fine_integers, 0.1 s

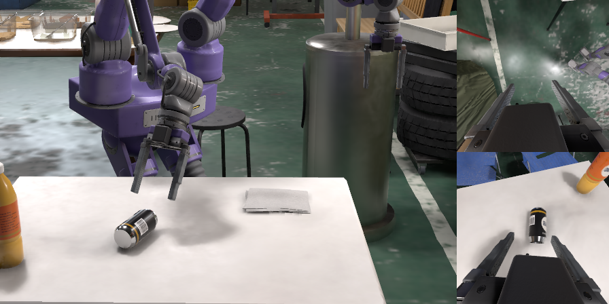R 479 -428 793, 21 -54 -82, -93 -36 0, 80. L 498 359 881, 0 0 -100, -70 -72 0, 80. Camera 1582 -1236 1387, -69 64 -35, 68 73 -1
47936,-42773,79285,22362,-15303,7101,8000,49799,35914,88134,29084,-11849,-28,7981

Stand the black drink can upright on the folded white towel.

47822,-43272,78792,22393,-15282,7077,8000,49780,35923,88137,29083,-11848,-27,7981
